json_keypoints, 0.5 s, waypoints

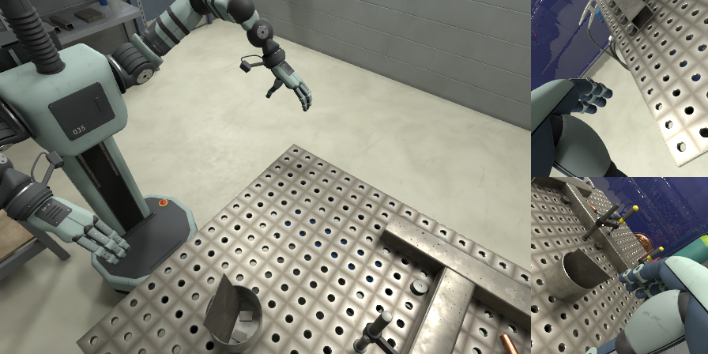R 568 -191 234, 24 12 -96, 93 25 26, 81, tips 12 -11 103, 18 89 104, 3 89 105, -11 90 102. L 539 400 193, 0 0 -100, -98 -18 0, 81, tips 13 22 97, 18 -100 97, 4 -100 99, -11 -101 95. Camera 944 -214 716, -40 51 -76, 78 63 2
{"right": {"points": [539.4, -205.0, 349.4, 520.8, -203.4, 220.6, 614.8, -178.7, 246.7], "thumb": [12.5, -10.6, 103.1], "index": [17.6, 89.2, 104.2], "middle": [3.4, 89.4, 105.1], "ring": [-10.7, 90.3, 102.1]}, "left": {"points": [539.3, 399.5, 313.3, 490.0, 390.7, 193.2, 589.0, 408.5, 193.4], "thumb": [12.8, 22.0, 97.0], "index": [17.6, -99.7, 97.3], "middle": [3.6, -100.3, 98.7], "ring": [-10.6, -101.2, 95.3]}}

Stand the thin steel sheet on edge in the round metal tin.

{"done": true}
